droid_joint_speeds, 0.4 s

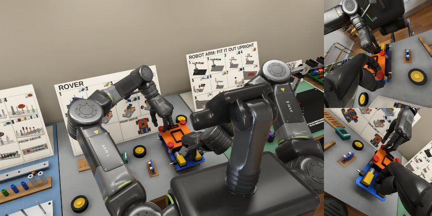R joints 122 18 -100 141 67 -88 118, 331 -12 65, 1 1 -100, 99 15 1, 0, tips 15 35 124, 16 57 126, 6 44 74, -9 40 67, -21 39 60. L joints 116 20 -106 72 147 -92 -99, 472 53 107, -4 -2 -100, 84 54 -4, 31, tips 15 -20 124, 21 -66 126, 4 -66 126, -11 -43 56, -22 -42 51. Torso joints 179. Base. Camera -156 249 758, 73 -23 -64, -30 -95 0

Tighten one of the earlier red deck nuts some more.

[-0.01, 0.00, -0.02, 0.00, -0.02, 0.01, 0.00, 1.00, 0.000, 0.003, -0.001, 0.000, 0.000, 0.000, 0.000, 0.000, 0.000, 0.000, 0.000, 0.000, 0.000, 0.000, 0.000, -0.09, 0.02, 0.11, 0.01, -0.10, -0.01, 0.05, 0.67, 0.000, 0.000, 0.000, 0.000, 0.000, 0.000, 0.000, 0.000, 0.000, 0.000, 0.000, 0.000, 0.000, 0.000, 0.000, 0.004, 0.000, 0.000, 0.000]
